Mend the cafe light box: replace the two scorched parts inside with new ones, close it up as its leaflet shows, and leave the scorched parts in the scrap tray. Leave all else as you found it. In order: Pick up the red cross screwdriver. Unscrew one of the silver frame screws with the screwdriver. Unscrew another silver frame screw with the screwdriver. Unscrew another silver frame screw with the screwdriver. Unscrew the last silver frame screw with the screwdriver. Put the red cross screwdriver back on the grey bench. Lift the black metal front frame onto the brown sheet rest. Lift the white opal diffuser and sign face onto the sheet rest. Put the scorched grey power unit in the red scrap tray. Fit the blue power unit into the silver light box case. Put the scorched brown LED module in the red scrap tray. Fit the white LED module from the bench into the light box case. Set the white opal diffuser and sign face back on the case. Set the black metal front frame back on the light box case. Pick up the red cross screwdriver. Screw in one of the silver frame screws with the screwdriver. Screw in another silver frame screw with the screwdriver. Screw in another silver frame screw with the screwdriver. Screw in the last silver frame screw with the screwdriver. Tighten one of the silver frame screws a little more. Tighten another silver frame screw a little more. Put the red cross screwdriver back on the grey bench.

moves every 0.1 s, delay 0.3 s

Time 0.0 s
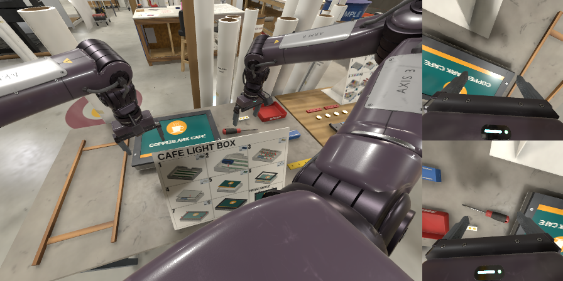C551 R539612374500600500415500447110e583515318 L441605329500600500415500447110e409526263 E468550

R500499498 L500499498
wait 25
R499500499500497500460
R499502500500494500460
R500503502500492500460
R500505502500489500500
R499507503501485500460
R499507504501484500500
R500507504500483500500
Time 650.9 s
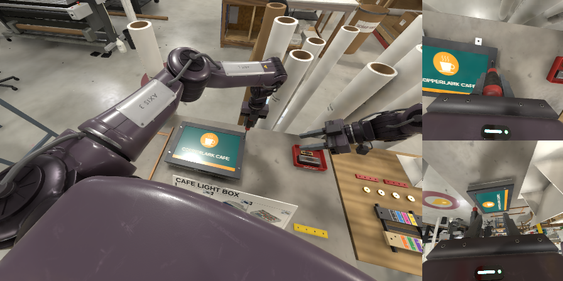C558 R585616323432570522469499405047e626555232 L546640362500600501598500481029e485549325 E523557

L498505497500532500500
L497505497500539500500
L497505497500545500500
L497505498499550500500
L497505498499552500500
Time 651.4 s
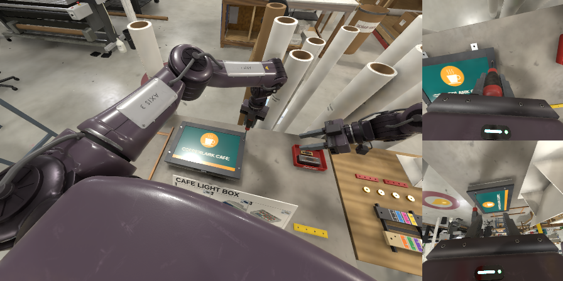C558 R585616323432570522469499405047e625555232 L546640362500600501580501441029e485546324 E523557

L497505497500553500500e504500498
Re499501504 L497505497500553500500e503505498
L496505498499551500500e503506498
L496505498500548500500e503506498
Re499499503 L496505498500543501500e504505498
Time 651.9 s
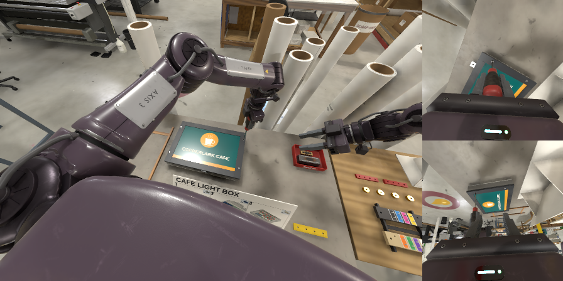C558 R585617323432570522469499405047e625556232 L546641362500600500489500401029e485543324 E523557

L496505499500535501500
L497505498500528501500
L497505498500521501500
L497505498500514501500
hold
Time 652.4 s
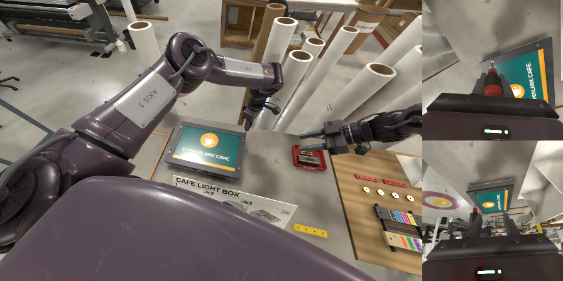C558 R585616323432570522469499405047e625555232 L546640362500600500428501430029e485541324 E523557

L496504498500502500500
hold
L497504499
hold
hold
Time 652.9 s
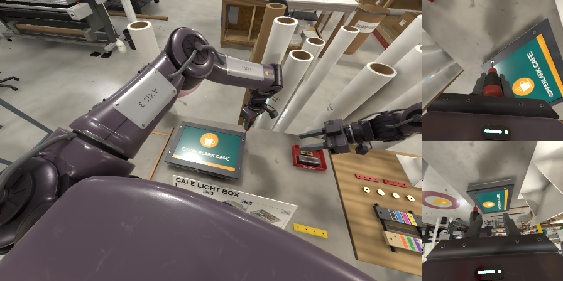C558 R585616323432570522469499405047e625556232 L546640362500600501418501443029e485540324 E523557

L497500498
L497495498
L497489499
L496485499
L495489498500496500500
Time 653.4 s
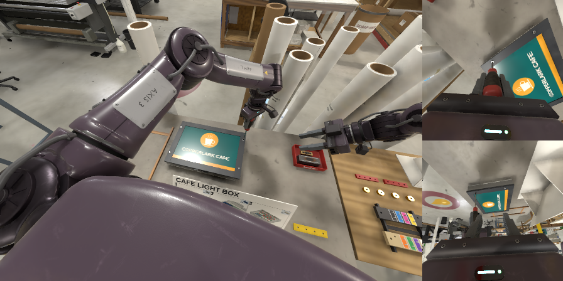C558 R584616322432570522469499405047e625556231 L545640361500600501417500444029e485540323 E523557

L493495499500490500500
L489499502500483500500
L485499504500476500500
L481498503500468500500
L476498503500462500500
